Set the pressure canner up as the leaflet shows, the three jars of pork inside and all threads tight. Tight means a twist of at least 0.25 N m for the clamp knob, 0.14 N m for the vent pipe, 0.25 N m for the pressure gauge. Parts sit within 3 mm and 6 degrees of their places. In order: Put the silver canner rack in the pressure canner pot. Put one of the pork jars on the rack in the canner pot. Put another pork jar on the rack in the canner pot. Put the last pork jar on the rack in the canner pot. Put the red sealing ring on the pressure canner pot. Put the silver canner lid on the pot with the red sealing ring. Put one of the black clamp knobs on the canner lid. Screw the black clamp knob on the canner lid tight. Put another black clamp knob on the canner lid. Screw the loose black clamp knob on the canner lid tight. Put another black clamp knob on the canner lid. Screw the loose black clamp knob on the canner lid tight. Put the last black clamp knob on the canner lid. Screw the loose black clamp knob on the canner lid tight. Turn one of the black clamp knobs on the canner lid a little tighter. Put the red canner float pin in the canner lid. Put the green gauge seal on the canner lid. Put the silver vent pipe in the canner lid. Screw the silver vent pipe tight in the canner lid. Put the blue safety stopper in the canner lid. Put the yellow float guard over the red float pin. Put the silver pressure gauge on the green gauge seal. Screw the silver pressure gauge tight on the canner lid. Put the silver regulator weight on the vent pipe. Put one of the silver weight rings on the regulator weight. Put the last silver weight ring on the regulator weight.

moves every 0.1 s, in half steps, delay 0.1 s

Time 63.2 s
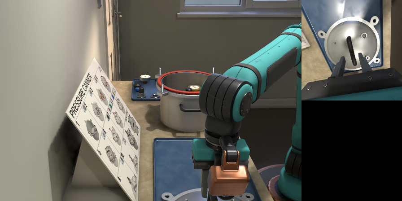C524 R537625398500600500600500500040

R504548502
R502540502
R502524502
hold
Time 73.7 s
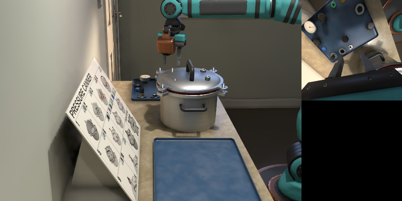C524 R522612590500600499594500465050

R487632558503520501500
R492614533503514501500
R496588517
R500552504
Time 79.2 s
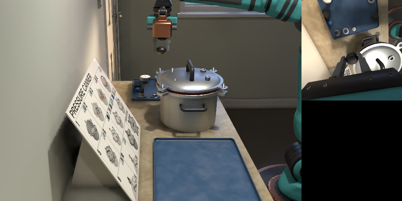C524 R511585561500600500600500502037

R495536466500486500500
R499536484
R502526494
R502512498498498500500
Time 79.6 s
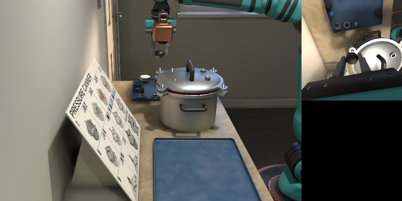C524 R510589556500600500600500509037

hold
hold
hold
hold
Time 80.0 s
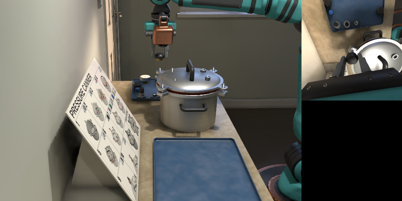C524 R510590556500600500600500510037

R504514498
R504530498
R504540498
R504540498
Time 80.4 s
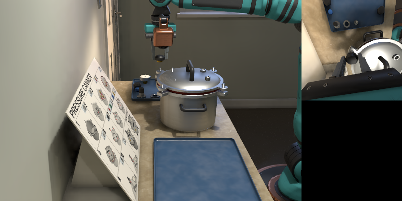C524 R510594556500600500600500510037

R504532498
R502526498
R502518498
R502516498
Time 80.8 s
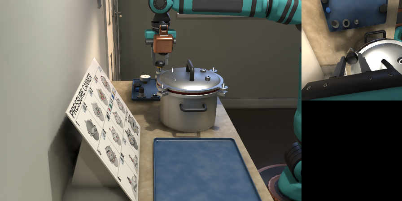C524 R510599556500600500600500510037

R502510498
R502506498502506502500
R502500498502542502500
R504500498500584500500
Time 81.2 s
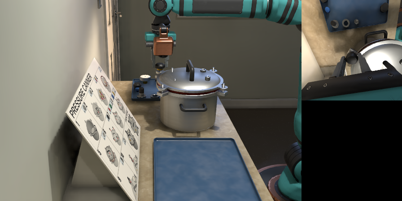C524 R510600556500600500600500506037

R504500498500620500500
R504500498500640500500
R503500497500648500500
R503500497501650502500
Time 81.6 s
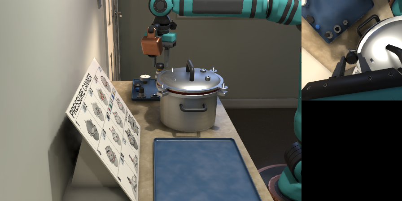C524 R510600556500600500583500445037

R503500498501650502500
R503500497500650500500
R504500498499650502500
R503500497499652502500
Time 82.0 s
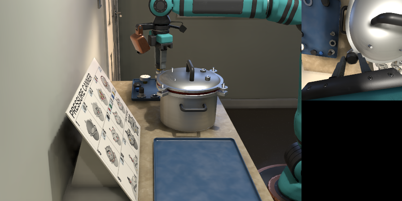C524 R511600555500600500522500402037

R503500497500652502500
R502500496500652500500
R503500495500650500500
R502500495500650500500
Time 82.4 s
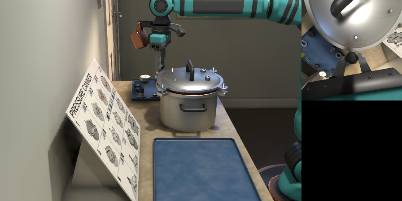C524 R510600555500600500447500415037

R502500496500650500500
R502500496500652500500
R502500497500652500500
R502500496500652500500
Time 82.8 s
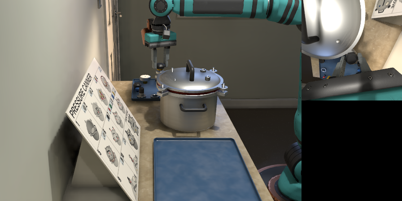C524 R510600555500600500403500476037

R503500497500650500500
R502500498500650500500
R502500498500650500500
R504500499498650501500
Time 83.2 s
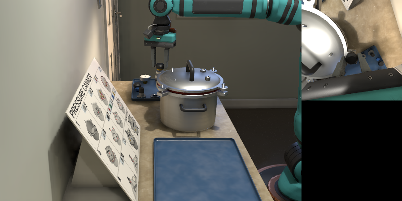C524 R510600555500600501414500551037

R503500498498652501500
R503498497499644501500
R504498498500608500500
R504498497500566500500
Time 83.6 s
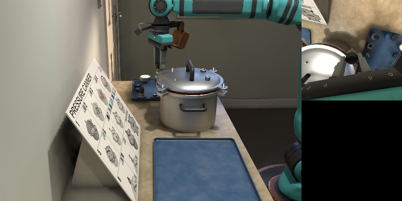C524 R510600555500600500470500595037

hold
hold
hold
hold
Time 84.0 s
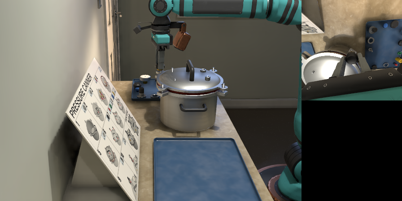C524 R510600555500600500483500598037

R505498497500500500514
R505498497500500500510
hold
R502498500
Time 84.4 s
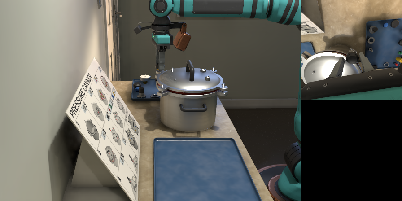C524 R510600555500600500483500598047

R502498500500492500500
R502498500500454500500
R502498500500408500500
R502498500500370500500
R502498501500350500500
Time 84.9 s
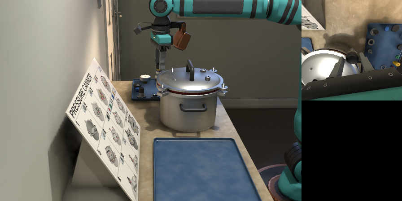C524 R510600555500600500459500591047

R503498499500342500500
R501498498500340500500
R502498499500340500500
R502498499501340502500
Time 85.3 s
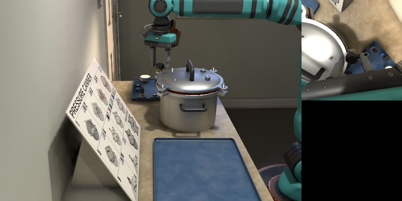C524 R510600555500600500406500533047

R502498500500338502500
R504498500502338502500
R504496499502338500500
R503496499500338500500
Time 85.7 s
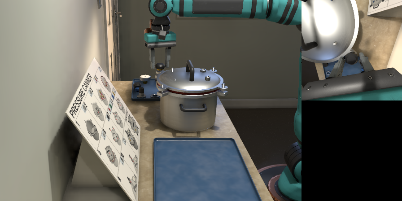C524 R510600555500600500412500453047

R503496499500338500500
R503496500500338500500
R503496501500340500500
R502496499500340500500
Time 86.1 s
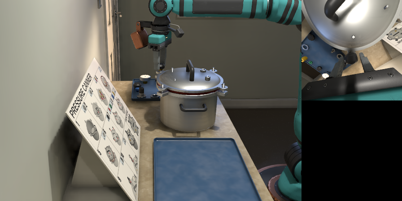C524 R510600555500600500476500403047

R502498500500340500500
R502498500500338500500
R502498499500338500500
R503498499500338500500
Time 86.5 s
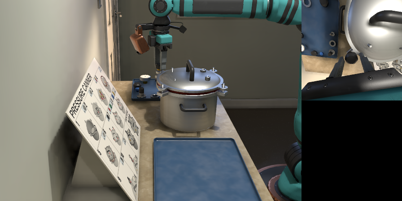C524 R510600555500600500556500417047

R503498500500338500500
R503498500500338500500
R502496499500338500500
R502498500500338498500
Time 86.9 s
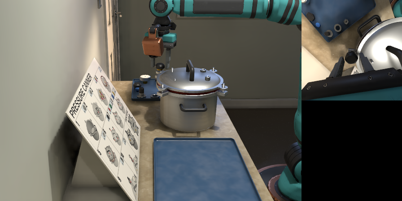C524 R511600555499600500599501486047

R502498500500340498500
R502498500500346498500
R502498501500386500500
R503498499500430500500
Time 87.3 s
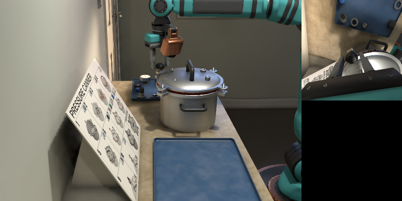C524 R510600555500600500578500563047

hold
hold
hold
hold
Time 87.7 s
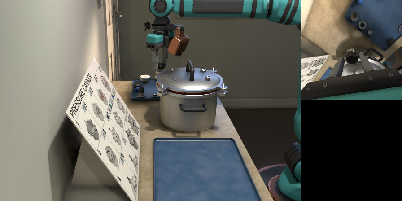C524 R510600555500600500563500578047

R502496499500500500460
R502496499500500500460
R502498499500500500463
hold
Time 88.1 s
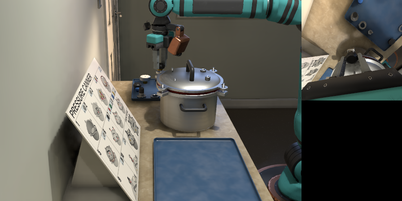C524 R510600555500600500563500578036

R502498499501508502500
R502498499501546502500
R502498499500592500500
R501498499500630500500
R503498500500650500500
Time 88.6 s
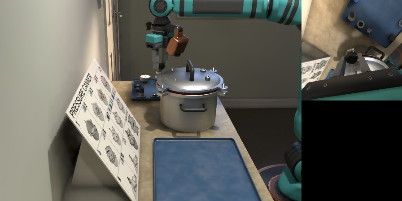C524 R510600555500600500580500560036

R503498499500658500500
R503498499500660500500
R502498500500662500500
R504498500500662500500
